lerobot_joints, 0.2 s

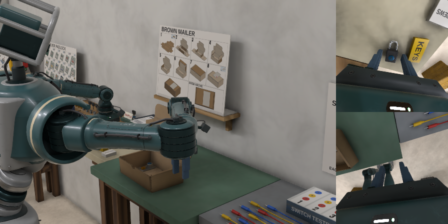R joints 97 64 -98 117 92 -87 56, 399 -271 141, 0 0 -100, -6 -100 0, 40. L joints 80 50 -96 62 91 -74 -71, 549 410 20, 0 0 -100, -99 -11 0, 52. Torso joints 372. Base. Camera -481 -1338 768, 59 75 -30, 78 -62 -2
{"right_j1.pos": 97.2, "right_j2.pos": 64.1, "right_j3.pos": -98.1, "right_j4.pos": 117.4, "right_j5.pos": 92.1, "right_j6.pos": -86.9, "right_j7.pos": 56.3, "right_grip.pos": 36, "left_j1.pos": 80.1, "left_j2.pos": 49.9, "left_j3.pos": -96.4, "left_j4.pos": 62.2, "left_j5.pos": 90.8, "left_j6.pos": -74.5, "left_j7.pos": -71.3, "left_grip.pos": 47, "t1.pos": 371.6, "forward.pos": 0.0, "left.pos": 0.0, "turn_left.pos": 0.0}

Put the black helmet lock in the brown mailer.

{"right_j1.pos": 97.2, "right_j2.pos": 64.1, "right_j3.pos": -98.1, "right_j4.pos": 117.4, "right_j5.pos": 92.1, "right_j6.pos": -86.9, "right_j7.pos": 56.3, "right_grip.pos": 36, "left_j1.pos": 79.6, "left_j2.pos": 49.6, "left_j3.pos": -96.4, "left_j4.pos": 61.7, "left_j5.pos": 90.7, "left_j6.pos": -74.0, "left_j7.pos": -71.4, "left_grip.pos": 47, "t1.pos": 371.6, "forward.pos": -0.1, "left.pos": 0.0, "turn_left.pos": 0.0}
